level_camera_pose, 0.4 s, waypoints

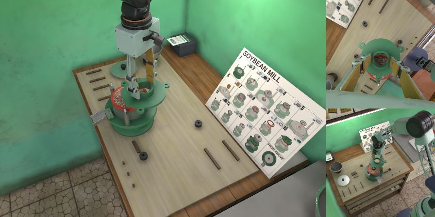R -71 600 695, 2 100 -1, -59 0 -81, 73. Base. Camera 835, 0 72 70, 100 0 0
R482650424502600499441500419073 B500500500

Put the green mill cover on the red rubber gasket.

R468651432500600500441500419060
